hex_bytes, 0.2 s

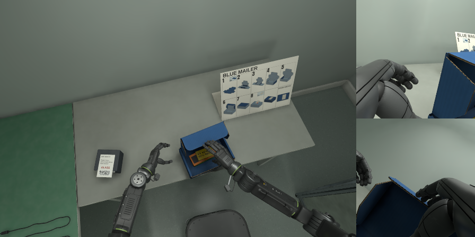R 113 948 241, -52 71 47, -43 -69 58, 81, tips 12 -10 103, 18 89 104, 4 90 105, -11 90 102, -24 88 86. L -75 981 251, 74 61 28, 20 21 -96, 61, tips 12 -2 105, 18 -76 105, 4 -76 105, -11 -77 102, -23 -76 91. Base. Camera 1947, -3 92 40, 100 3 0

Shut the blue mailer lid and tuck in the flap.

7FB80280680080080000080080080080080080080080080080080080080080080084066F7DB80B89872C3F1800800800800800800800800800800800800800800800800800800
